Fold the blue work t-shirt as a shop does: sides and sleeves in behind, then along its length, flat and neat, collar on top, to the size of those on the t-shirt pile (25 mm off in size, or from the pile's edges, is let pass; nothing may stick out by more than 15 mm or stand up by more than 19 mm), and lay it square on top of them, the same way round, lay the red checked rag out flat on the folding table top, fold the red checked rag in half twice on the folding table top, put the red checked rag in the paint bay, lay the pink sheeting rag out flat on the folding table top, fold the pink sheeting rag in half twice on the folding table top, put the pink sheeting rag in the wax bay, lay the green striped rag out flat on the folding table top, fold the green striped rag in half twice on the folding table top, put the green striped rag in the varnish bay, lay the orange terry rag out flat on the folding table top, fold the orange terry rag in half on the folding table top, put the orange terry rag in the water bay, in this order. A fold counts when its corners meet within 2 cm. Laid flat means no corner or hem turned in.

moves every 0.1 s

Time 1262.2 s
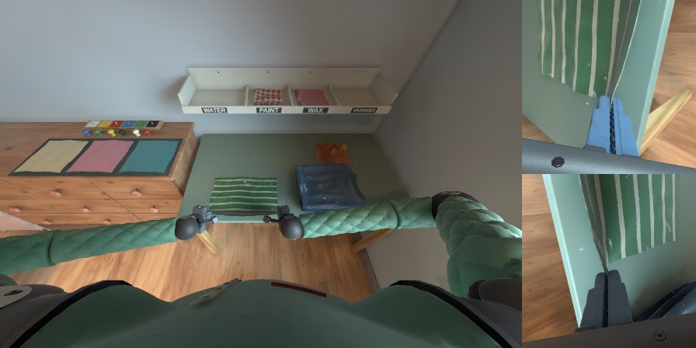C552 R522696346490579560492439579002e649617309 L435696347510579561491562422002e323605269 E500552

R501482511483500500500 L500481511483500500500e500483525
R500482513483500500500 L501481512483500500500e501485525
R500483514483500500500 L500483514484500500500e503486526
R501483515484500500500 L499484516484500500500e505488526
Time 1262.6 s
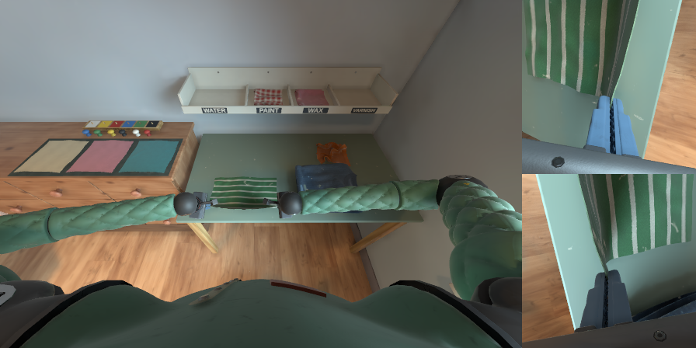C552 R522689352491592539492461592002e649607317 L435689352510591540491541409002e322598278 E500552

R501485518484500500500 L499484518484500500500
R500486522485500500500 L501485520484500500500
R500488524485500500500 L501487523484500501500
R500489526484500500500 L501489525484500501500
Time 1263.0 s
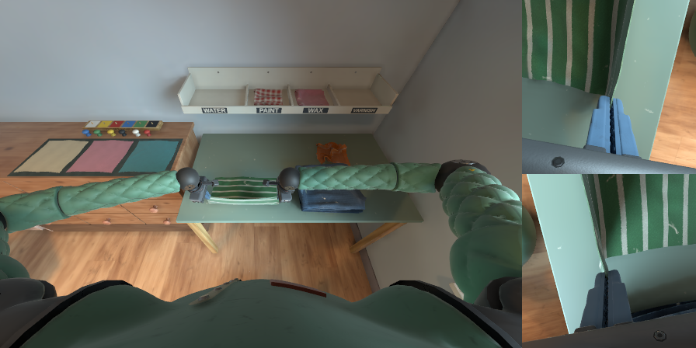C552 R522683362491598516492483598002e647598324 L435683362510598517490518402002e325594289 E500552

R499493525485500500500 L501493524486500500500
R499495524486500500500 L501496524486500500500
R500498524487500500500 L500500524486500500500
R501501524487500500500 L500501524487499500500
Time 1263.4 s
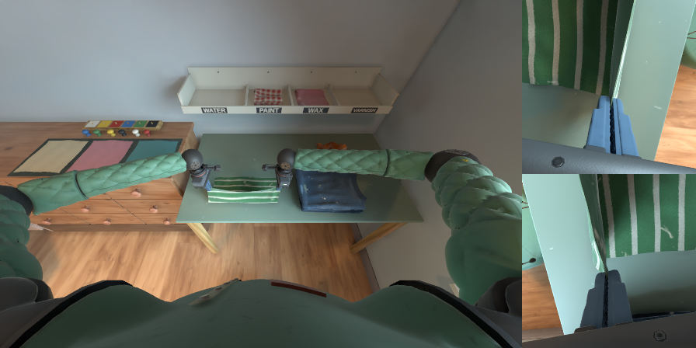C553 R521682373491599495492504600002e642595331 L435683373510599495490496401002e332595299 E500552

R501504523487500500500 L501503523488499501500
R500505522488500501500e479501516 L501504522488500501500
R500506521488500500500 L500506521488500500500
R500506519489500500500 L499507520489500500500
